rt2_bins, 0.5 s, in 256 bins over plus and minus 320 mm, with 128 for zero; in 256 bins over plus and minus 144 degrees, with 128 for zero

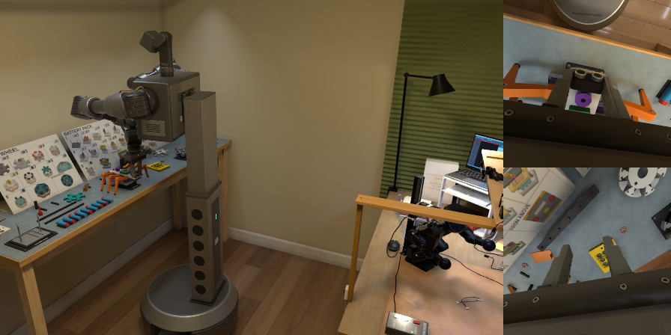R 449 -370 203, 0 0 -100, -65 -76 0, 45. L 263 6 87, 1 0 -100, 16 99 0, 41. Base. Camera -870 1767 900, 25 -90 -36, -96 -27 0

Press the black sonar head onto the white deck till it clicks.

0 128 128 128 128 128 128 150 128 128 132 128 128 128 183 128 128 128
